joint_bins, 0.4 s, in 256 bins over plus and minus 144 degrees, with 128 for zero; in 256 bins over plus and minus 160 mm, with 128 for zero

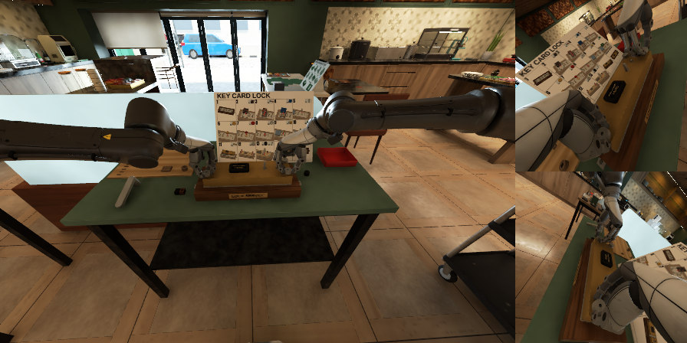R joints 95 70 -85 119 106 -44 -4, 590 -132 96, -1 -1 -100, 36 93 -1, 17, tips 16 33 134, 25 65 135, 6 67 135, -11 45 62. L joints 94 72 -88 129 70 -51 53, 593 139 95, 0 1 -100, -82 57 1, 15, tips 16 -33 134, 26 -65 136, 6 -65 135, -11 -46 61. Torso joints 532. Base. Camera 141 -5 443, 79 -4 -62, -6 -100 0

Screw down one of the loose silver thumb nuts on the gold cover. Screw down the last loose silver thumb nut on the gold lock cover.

129 129 123 136 97 123 177 4 128 127 128 128 128 128 128 128 128 128 130 127 128 127 132 119 158 131 80 1 128 128 128 128 128 128 128 128 128 128 128 128 128 128 128 128
